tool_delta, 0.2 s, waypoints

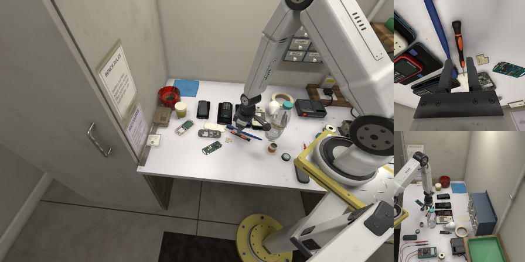R 195 635 495, -1 100 1, -52 0 -86, 23. Camera 679, 0 79 61, 100 0 0

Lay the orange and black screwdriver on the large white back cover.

R501502506500501499500
